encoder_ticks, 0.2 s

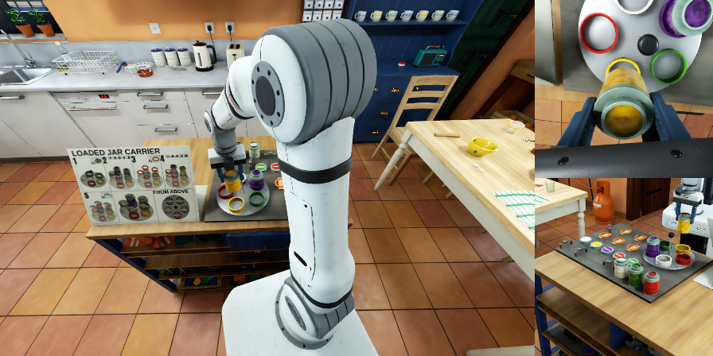R joints -15 12 116 0 52 18, 483 111 188, 1 0 -100, -6 -100 0, 55. Torso joints 555. Camera -2 127 686, 65 -20 -73, -29 -96 0
1880,2187,3363,2046,2637,2253,55,555

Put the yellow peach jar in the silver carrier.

1872,2213,3415,2049,2562,2260,45,555
